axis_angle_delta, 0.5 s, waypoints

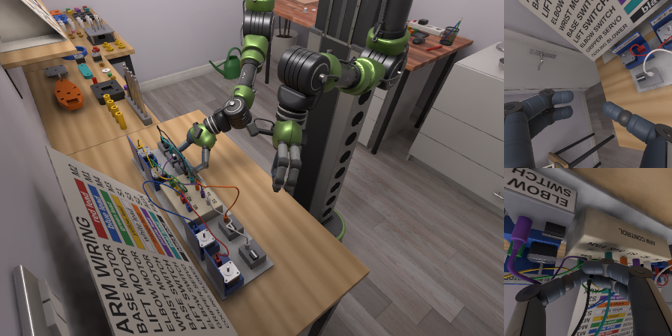R 506 -10 881, 73 31 -61, -47 87 -13, 0, tips 0 -7 130, 12 2 128, -12 12 131. L 445 333 1067, 57 55 -61, -29 -56 -77, 37, tips 0 27 129, 12 -26 131, -12 -27 130. Base. Camera 721 608 1502, -43 -57 -70, -81 59 2

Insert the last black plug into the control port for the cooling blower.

right position: 0.0 0.0 -0.4; rotation: -0.14 0.99 -0.04 1.2; thumb: 0.0 0.5 -0.2; index: 0.0 -0.1 -0.1; middle: 0.0 -1.3 -0.8
left position: 0.0 0.0 0.0; gripper: 3.7; thumb: 0.0 0.0 0.0; index: 0.0 0.0 0.0; middle: 0.0 0.0 0.0
base: 0.0 0.0 0.0
